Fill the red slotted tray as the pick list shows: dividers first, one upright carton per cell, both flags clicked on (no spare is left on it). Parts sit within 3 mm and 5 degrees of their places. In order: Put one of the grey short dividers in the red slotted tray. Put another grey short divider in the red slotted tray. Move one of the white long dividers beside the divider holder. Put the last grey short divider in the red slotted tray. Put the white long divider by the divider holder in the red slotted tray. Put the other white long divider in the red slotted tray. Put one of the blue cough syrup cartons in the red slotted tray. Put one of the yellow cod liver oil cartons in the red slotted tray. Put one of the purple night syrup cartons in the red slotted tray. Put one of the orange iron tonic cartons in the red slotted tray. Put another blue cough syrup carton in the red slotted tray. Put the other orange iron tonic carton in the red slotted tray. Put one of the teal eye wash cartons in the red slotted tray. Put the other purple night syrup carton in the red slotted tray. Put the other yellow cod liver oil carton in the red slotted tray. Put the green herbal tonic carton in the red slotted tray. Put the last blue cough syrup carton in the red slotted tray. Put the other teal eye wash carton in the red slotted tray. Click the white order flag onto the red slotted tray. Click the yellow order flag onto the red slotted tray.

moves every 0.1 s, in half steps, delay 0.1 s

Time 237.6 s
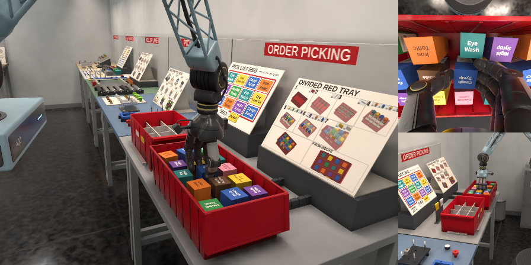C517 R506590451499600503463497593046t500467675i530527676m500536678r470535678e464434386

R499442498t500516496r500487498
R499420498t500514497i500500501m500487497r500488498
R499404502t500513497i500502501m500488497r500489498e448456477
R497396503t500512497m500489498r500490498e444456478
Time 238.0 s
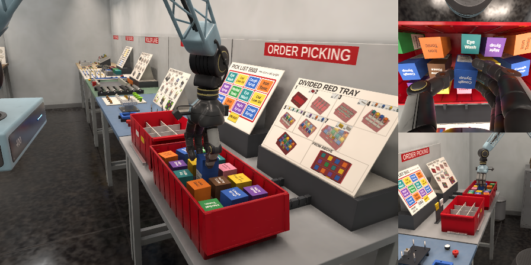C517 R506578450499600503463497593046t500466675i530524676m500536678r470535678e458428383

R499396502t500510498i500502501m500490498r500491498e445456481
R500404500t500509498i500502501e449460487
R500428500m500491498r500492498
R500454500t500509498i500502500
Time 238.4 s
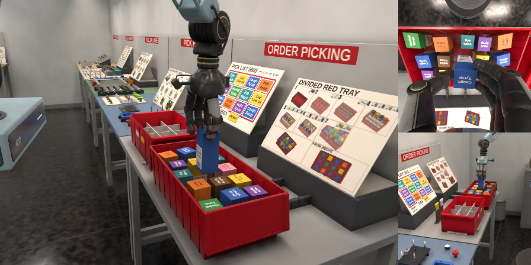C517 R505556451499600503463497593047t500466675i530526677m500535678r470535678e445417379

R500478500t500508498r500493499
hold
R500498500
hold
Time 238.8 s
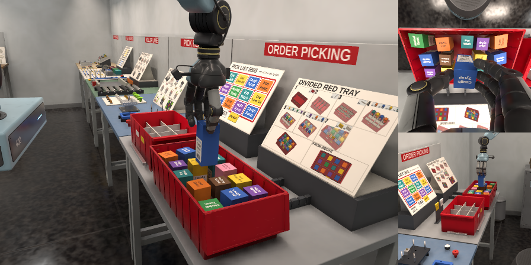C517 R505554451499600503463497593047t500465675i530528677m500535678r470535678e444416379

hold
R493482514500514500500
R482466534500530500500
R466464567501548502500
R452478591501560502500
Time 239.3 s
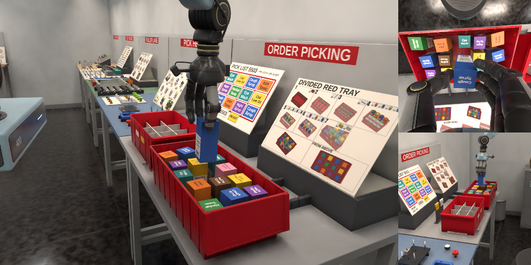C517 R503550455499600503476497597047t500465675i530528677m500535678r470534678e440413385

R446492608499568504500
R442496611499568504500t500510498r500492498e489486582
R444500608501566504500e493492576
R449500603501566502500e491494575
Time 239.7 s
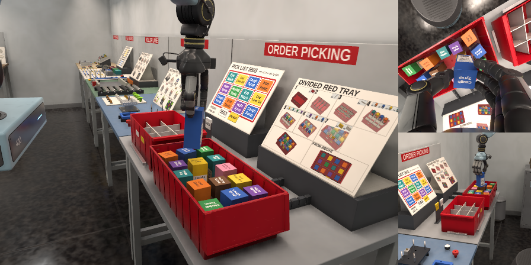C517 R492548476498600503522498598047t500465676i530528677m500535678r470534678e438409402

R446500601501564502500e489496575
R443500604501564504500
R442500602501564504500
R444500602501564504500
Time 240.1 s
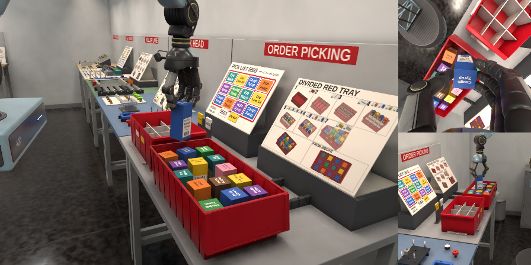C517 R483548494498600504558498582047t500465676i530528677m500535678r470534678e436409413

R445502604501564502500
R445500606499566502500
R446498608499568504500
R445498606501568504500e486512572
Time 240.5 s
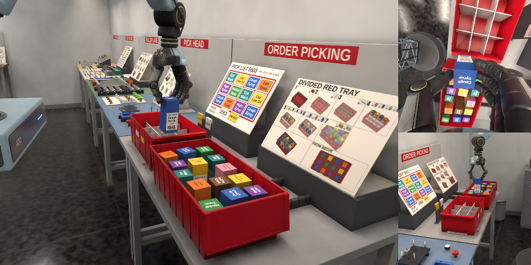C517 R470549518497600504591501542047t500465676i530528677m500535678r470534678e432410434

R445498606501568504500
R443494606501566502500
R442494609499566504500
R441496611499568504500
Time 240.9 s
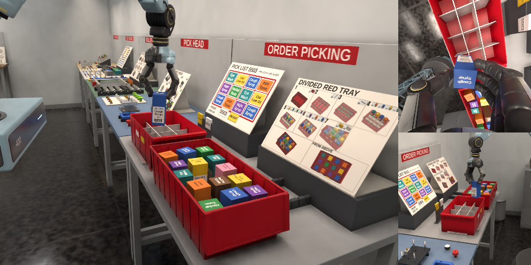C517 R459548540496600505600504496047t500465676i530528677m500535678r470534678e428414449

R445496612499570504500
R444496614499570504500e470528581
R442496615499572504500e469532579
R441502611499572504500e465534580
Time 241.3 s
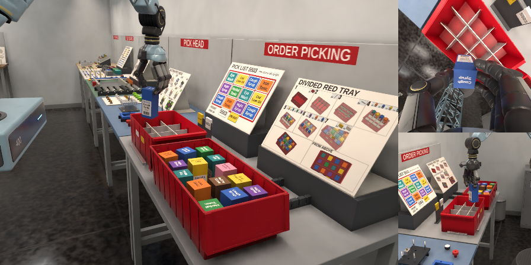C517 R449548560495600505589507455047t500465676i530528677m500535678r470534678e424418462

R443512604499570504500e461536579
R450540586501562504500e468540575
R465570563501552502500e481546567
R483594531501532502500
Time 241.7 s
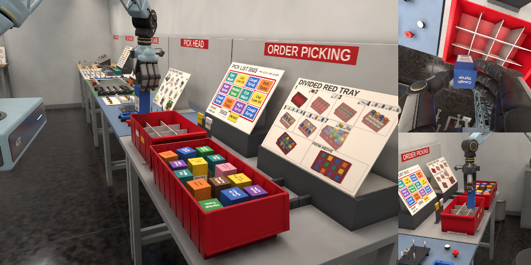C517 R437553582495600506554508416047t500465676i530528677m500535678r470534678e416428482

R496606507
R501612496502502499500
R502608493
R503590495
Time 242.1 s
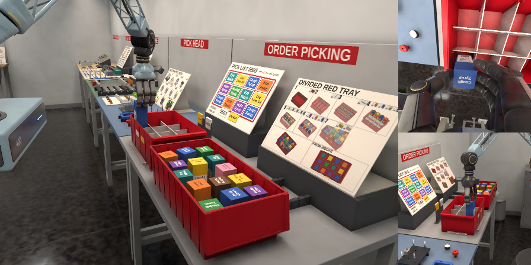C517 R436571585495600506545508411047t500465676i530528677m500535678r470534678e417435489

R501564498
R501532498
R499510498
hold
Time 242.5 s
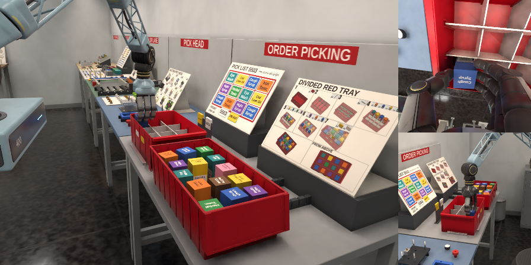C517 R436586585495600507546508411047t500465676i530528677m500535678r470534678e419442494

hold
hold
R500510500501500502500
R502518501
R502522501
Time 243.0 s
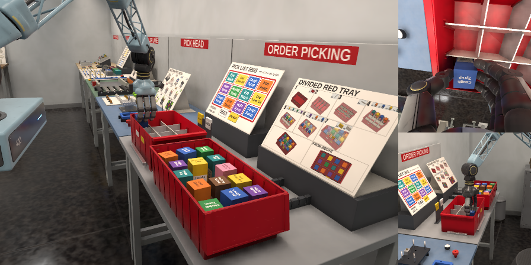C517 R436587585495600507546509411047t500465676i530528677m500535678r470534678e420443494

R501518502t500507499m500494499r500495499e513512503
Rt500502500m500498500r500498500e511508501
Rt500499500m500501500r500501500
Ri500501500
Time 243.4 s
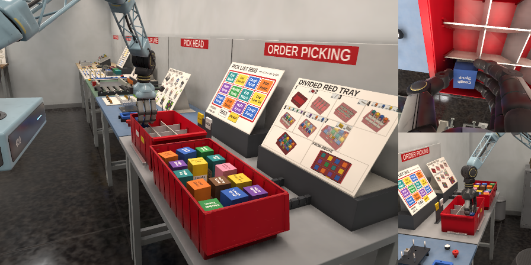C517 R436590585494600507546509411048t500464676i530528677m500535678r470534678e421445495

Ri500502500m500501500r500501500
Rt500499500m500501500r500501500
Rt500497500i500504500m500504500r500503500
R500500500t500496500i500504500m500505500r500504500
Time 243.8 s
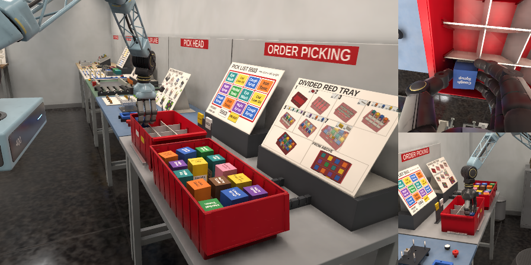C517 R436590585494600507546509411051t500463676i530529677m500537678r470535678e421445495

Rt500496500m500503500
Rm500501500r500501500
R500498500t500499500m500498500
R500488500
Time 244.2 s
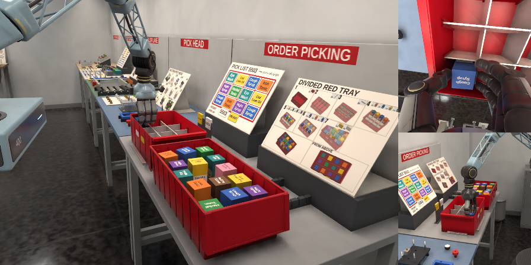C517 R436590585494600507546509411058t500459676i530533677m500540678r470539678e421445495

R500478500t500501500
R500470500
R503466497
R509454487
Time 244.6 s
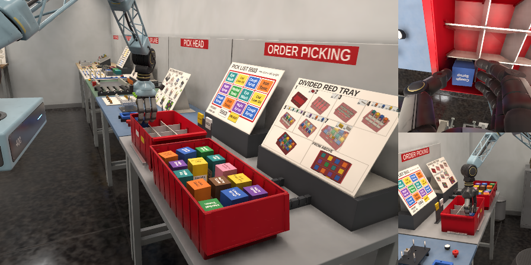C517 R436587585494600507546509411057t500459676i530533677m500539678r470539678e421443494

R519442470i500504501
R535450437498502501500i500505501
R548472407496504499500t500499500
R560492391496506499500
